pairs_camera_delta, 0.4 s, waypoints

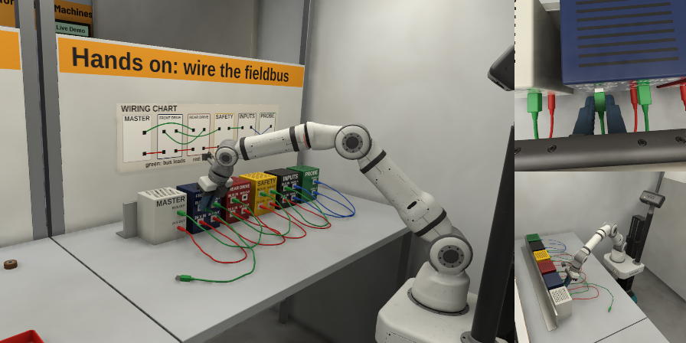R -174 117 1331, -38 78 50, 68 -13 72, 14. Base. Camera 510, 6 -98 -21

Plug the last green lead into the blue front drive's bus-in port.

position x=-7 y=-2 z=+6 rotation rx=+0.3 ry=-0.3 rz=+0.5 grip=-14 | base forward=+0 left=+0 turn_left=+0.0
